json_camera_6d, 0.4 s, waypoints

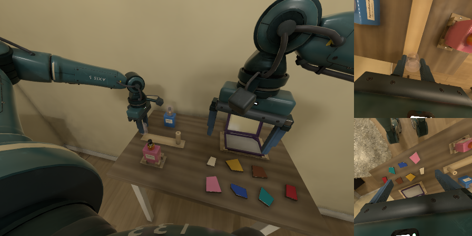R 138 46 292, 0 80 60, -88 -28 37, 110. L -149 42 565, 0 80 61, -24 59 -77, 34. Base. Camera 1229, 0 -80 -60
{"right": {"position": [0.138, 0.046, 0.292], "rotation": [-0.467, 0.533, -0.706, -0.884, -0.282, 0.372], "gripper": 0.110}, "left": {"position": [-0.149, 0.042, 0.565], "rotation": [0.971, 0.142, -0.194, -0.241, 0.588, -0.772], "gripper": 0.034}, "base": [0.000, 0.000, 0.000]}

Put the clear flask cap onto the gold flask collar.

{"right": {"position": [0.138, 0.046, 0.292], "rotation": [-0.467, 0.533, -0.706, -0.884, -0.282, 0.372], "gripper": 0.110}, "left": {"position": [-0.136, 0.007, 0.503], "rotation": [0.970, 0.143, -0.195, -0.242, 0.587, -0.773], "gripper": 0.028}, "base": [0.000, 0.000, 0.000]}
